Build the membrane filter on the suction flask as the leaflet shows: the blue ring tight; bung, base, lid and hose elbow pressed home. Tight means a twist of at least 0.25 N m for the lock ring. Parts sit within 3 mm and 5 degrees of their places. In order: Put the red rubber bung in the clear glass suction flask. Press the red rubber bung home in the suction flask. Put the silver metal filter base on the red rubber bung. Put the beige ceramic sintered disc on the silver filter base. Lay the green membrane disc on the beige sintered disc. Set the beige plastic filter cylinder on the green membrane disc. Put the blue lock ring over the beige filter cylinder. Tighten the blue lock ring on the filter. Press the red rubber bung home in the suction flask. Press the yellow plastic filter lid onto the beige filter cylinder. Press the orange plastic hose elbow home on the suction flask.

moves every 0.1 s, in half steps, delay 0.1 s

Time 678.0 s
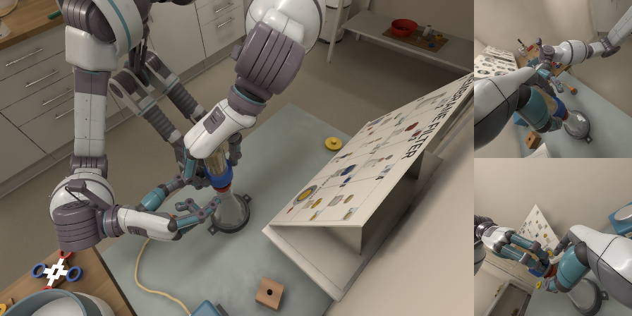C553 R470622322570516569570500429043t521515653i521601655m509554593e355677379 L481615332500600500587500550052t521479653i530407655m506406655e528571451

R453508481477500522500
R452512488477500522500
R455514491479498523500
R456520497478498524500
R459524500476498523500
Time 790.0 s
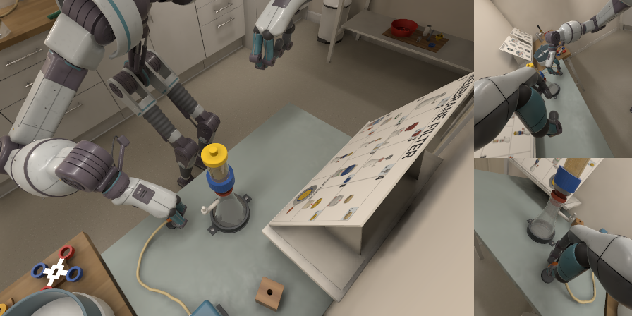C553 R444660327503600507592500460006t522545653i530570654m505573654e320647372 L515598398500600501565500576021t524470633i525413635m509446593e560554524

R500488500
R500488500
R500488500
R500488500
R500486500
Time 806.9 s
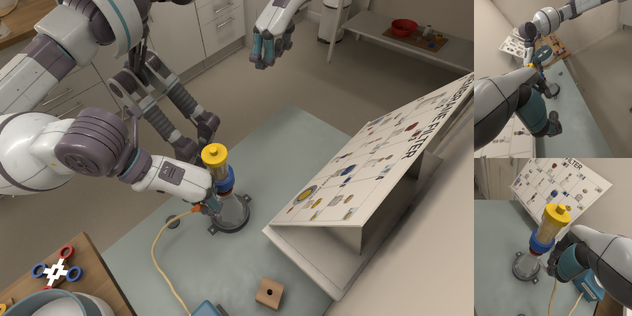C553 R470629320502600507596500474002t521546652i530563652m506573654e335601340 L515598398500600501565500576021t524470633i525413635m509446593e560554524

R500498500i500498499m501492497
hold
hold
hold
hold
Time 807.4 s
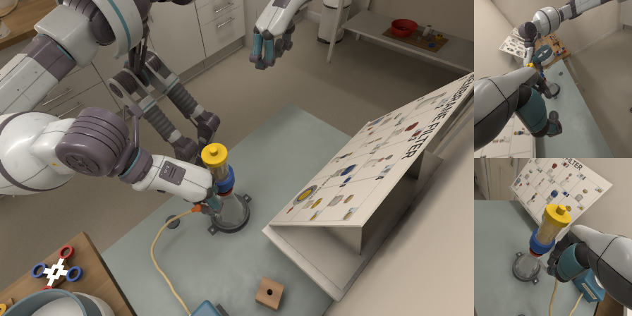C553 R470629320502600507596500474000t522547652i530563652m506573654e335601340 L515598398500600501565500576021t524470633i525413635m509446593e560554524

Rt499508498i500499500
Rt498504499i500501501m500494497
Rt498502500i500503501m500495498
hold
Rt498503499
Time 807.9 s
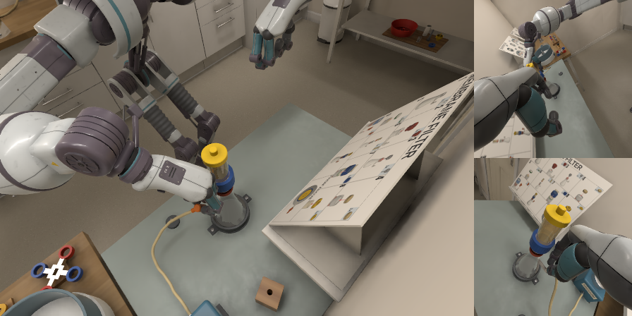C553 R470629320502600507596500474002t522546653i530565653m506572654e335601340 L515598398500600501565500576021t524470633i525413635m509446593e560554524

hold
R504500502
hold
R505500503
R504500502t501505498m500500501
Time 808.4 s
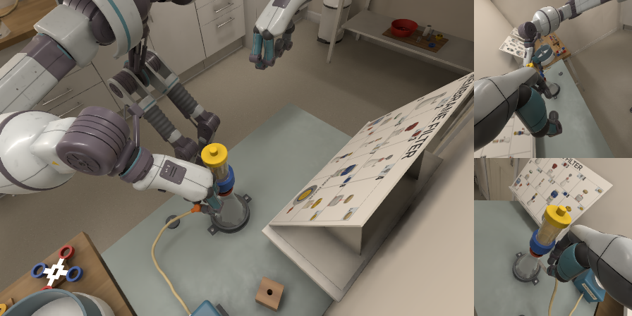C553 R471629321502600507596500474001t521547653i530566653m506570653e335600339 L515598398500600501565500576021t524470633i525413635m509446593e560554524

R503500504t502504499i500499500m500501501
R503500504
Rt501503500i500498500
R500500500t500497502i500502502m500499501
Rt500500502i500499501m500497501
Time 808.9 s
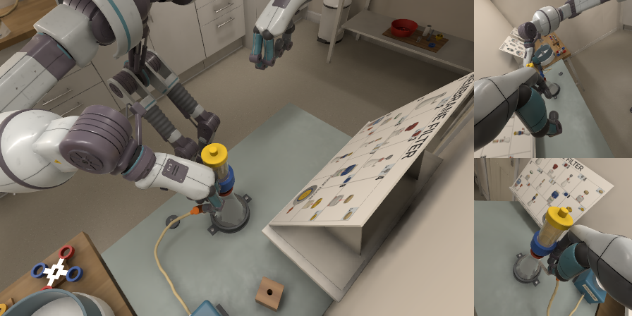C553 R472629321502600507596500474000t521550652i530566653m506569654e335599339 L515598398500600501565500576021t524470633i525413635m509446593e560554524

Rt500502501i500497501m500496501
Rt500501500i500498500m500499500
Rt501506498i500494498m500497499
Rt501509497i500493497m500497498
Rt502516495i499490496m500494498
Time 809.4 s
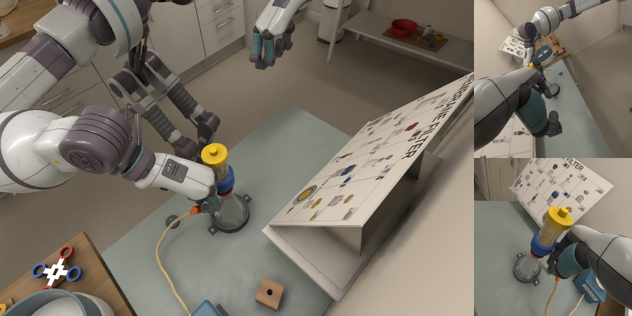C553 R472629321502600507596500474000t521550653i530565655m506566654e335599339 L515598398500600501565500576021t524470633i525413635m509446593e560554524

Rt502516495i499489496
Rt502513496i499490497m500497499
Rt502509497i500491497m501499499
Rt501505498i500494498m501500500
R500500500t501503499i500497498m500501500
